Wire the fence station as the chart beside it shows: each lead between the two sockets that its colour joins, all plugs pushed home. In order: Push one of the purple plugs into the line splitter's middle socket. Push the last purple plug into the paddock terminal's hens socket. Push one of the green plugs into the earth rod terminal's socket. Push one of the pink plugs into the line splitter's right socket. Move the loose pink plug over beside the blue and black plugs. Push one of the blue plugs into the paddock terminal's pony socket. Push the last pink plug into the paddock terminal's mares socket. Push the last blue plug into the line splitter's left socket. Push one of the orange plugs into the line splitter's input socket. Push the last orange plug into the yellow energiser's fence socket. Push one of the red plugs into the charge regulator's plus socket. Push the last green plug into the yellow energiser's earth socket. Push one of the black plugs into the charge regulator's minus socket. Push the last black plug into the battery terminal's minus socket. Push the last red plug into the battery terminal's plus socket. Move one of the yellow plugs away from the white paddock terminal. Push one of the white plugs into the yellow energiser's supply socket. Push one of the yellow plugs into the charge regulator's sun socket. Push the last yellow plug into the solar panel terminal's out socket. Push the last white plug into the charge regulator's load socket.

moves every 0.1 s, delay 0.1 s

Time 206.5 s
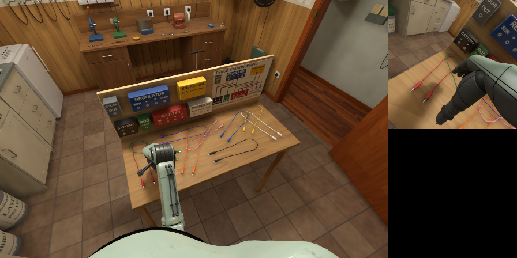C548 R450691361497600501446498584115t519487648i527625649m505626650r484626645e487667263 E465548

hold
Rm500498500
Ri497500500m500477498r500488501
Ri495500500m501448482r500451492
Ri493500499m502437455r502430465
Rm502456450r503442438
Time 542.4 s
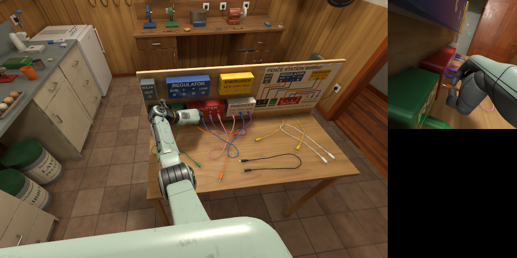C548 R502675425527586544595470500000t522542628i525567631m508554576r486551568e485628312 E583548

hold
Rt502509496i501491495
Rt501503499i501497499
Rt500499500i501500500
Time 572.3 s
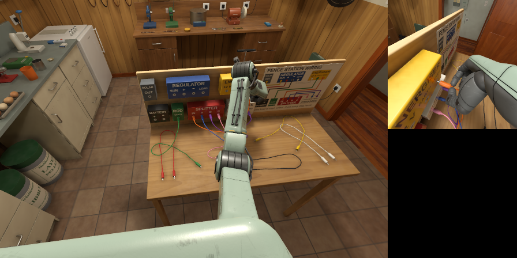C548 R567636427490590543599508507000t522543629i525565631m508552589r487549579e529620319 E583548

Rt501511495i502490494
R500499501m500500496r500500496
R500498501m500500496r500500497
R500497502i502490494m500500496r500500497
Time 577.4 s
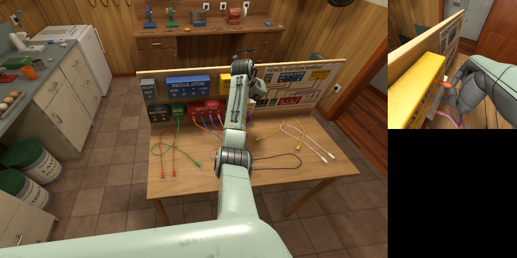C548 R567636429490590543599508507000t522544628i525565630m508554576r486552568e528618320 E583548

hold
hold
Rt501510495
R499499500t501506497i501495497m500499503r500499502
Rt500498500i499504499m500499507r500499506
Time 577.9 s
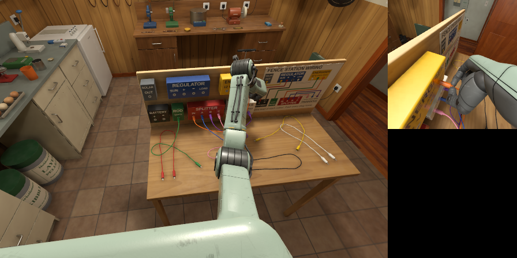C548 R566635429490590543599508507000t522544629i525565631m508554576r486552568e528618320 E583548

Rt500493500i499511500m500497510r500497511
Rt500492500i499511500m500499505r500497508
Rm499500503r500499506
Ri500502500m499501505
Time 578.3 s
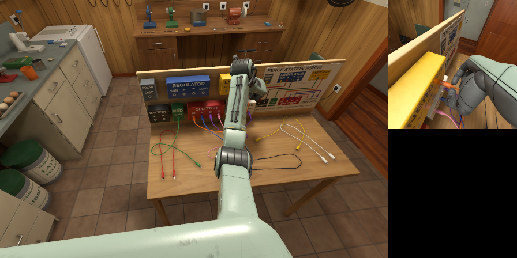C548 R566635429490590543599508507005t522539628i524574630m508552585r487548578e528618320 E583548

hold
hold
R501497497
R501495494
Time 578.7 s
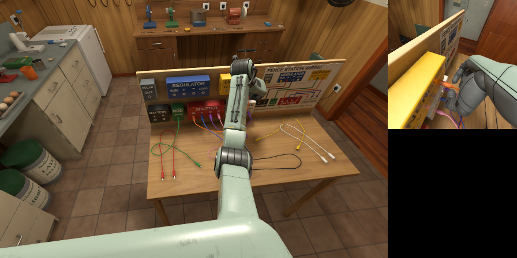C548 R566635429490590543599508507009t522536628i524577630m508553589r487549580e528618320 E583548

R502491490
R503488487
R502490489
R501494493
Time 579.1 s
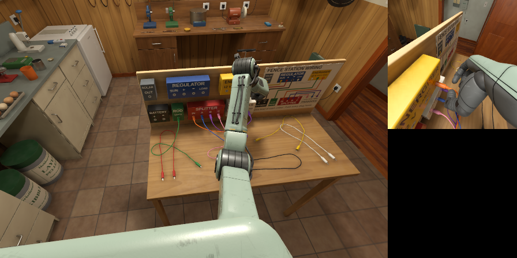C548 R567632425490590544599507507009t522536628i524577630m508553589r487549580e529620319 E583548

R501497497
hold
hold
R500497499
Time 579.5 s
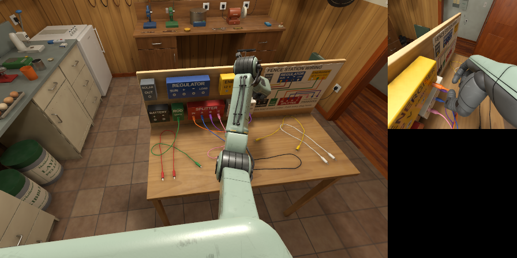C548 R568630423490590543599507507009t522536628i524577630m508553589r487549580e529620318 E583548

R500490499e500491500
R500482500e500482500
R499477500e500477501
R499477499e500477501
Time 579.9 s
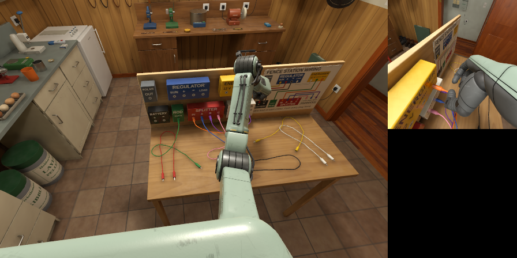C548 R568629423490590543599507507009t522536628i524577630m508553589r487549580e529620319 E583548

R500478500e501478500
R500484500e500481499
R500493500
hold
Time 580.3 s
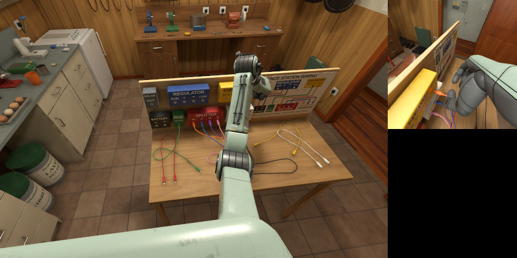C548 R567630423490590543599508507009t522536628i524577630m508553589r487549580e529620319 E583548

hold
hold
hold
R498499498500498501500t500499500i499501500
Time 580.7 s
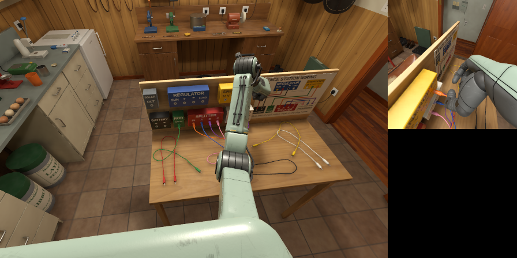C548 R567630423490590543599508507009t522536628i524577630m508553589r487549580e529620318 E583548

R495500497500497501500
R495501493500494500500
R496502489501491500500
R496503484501488500500
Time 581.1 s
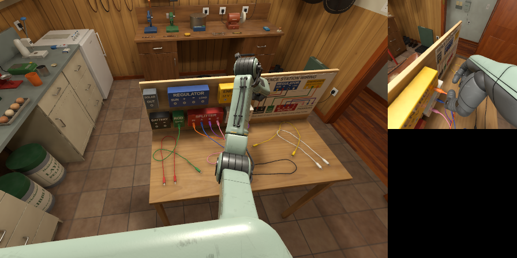C548 R566630421487590543599508513010t522536628i523578631m508553590r487549580e529622317 E583548

R495503481501486500500
R493504480501485500500
R491505480500484500500
R490506480500483500500
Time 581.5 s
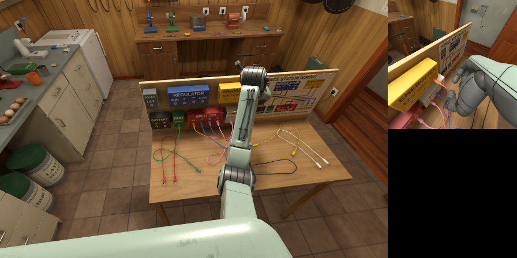C548 R562632414479589541594507532010t522535628i523578631m508553590r487549580e531631310 E583548

R490507480501483500500
R489508480501484500500
R488508481500484501500
R487508482500484501500
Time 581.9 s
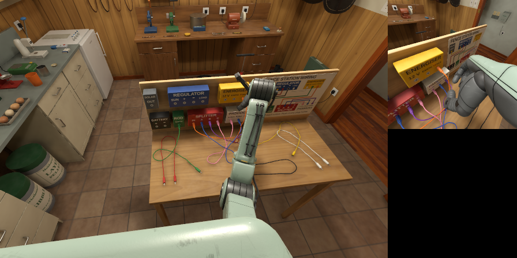C548 R557635404471589536584505555011t522535628i523578631m508553590r487549580e533639302 E583548

R487508482500484500500
R486509482500484500500
R485510483501484500500
R484511483501484501500
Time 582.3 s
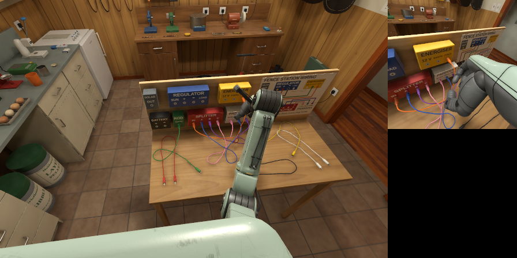C548 R550638395463589528568505573011t522535628i523578631m508553590r487549580e534644296 E583548

R483511483500484501500
R482511484500484500500
R481512485500484500500
R480513485500484500500
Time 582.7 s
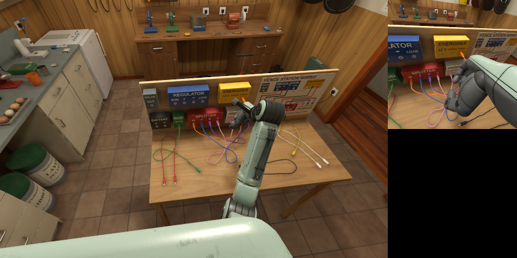C548 R542643387458589519548504588011t522535628i523578631m508553590r487549580e533649290 E583548

R479514484501484500500
R479514484501484501500
R478514485500484501500
R477514486500484500500
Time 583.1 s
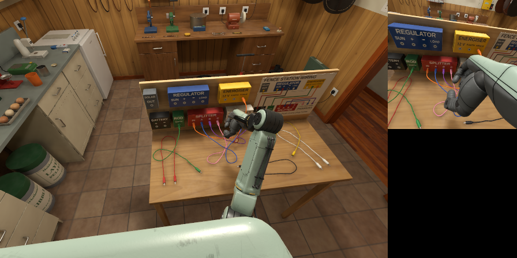C548 R533650379455589510525502597011t522535628i523578631m508553590r487549580e532653284 E583548

R476515487500484500500
R477515488501484501500
R477516487501484501500
R477516488500484500500
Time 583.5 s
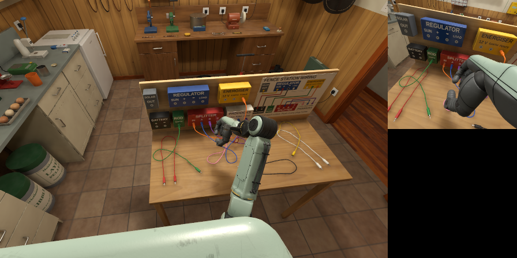C548 R522656373454589499501501600011t522535628i523578631m508553590r487549580e529655281 E583548

R476517489500484500500
R476518489500484500500
R476517489501484500500
R476516489501484500500
